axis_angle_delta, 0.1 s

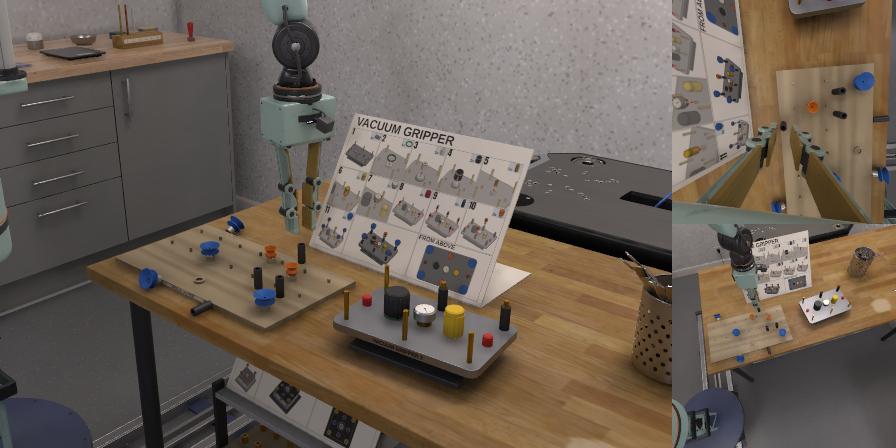R 571 473 107, 1 0 -100, -21 -98 0, 26. Base. Camera 1532 -523 650, -61 70 -37, 75 66 0

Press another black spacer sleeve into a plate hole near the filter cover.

position: 0.0 0.1 -2.4; rotation: 0.42 0.91 0.01 0.5
base: 0.0 0.0 0.0
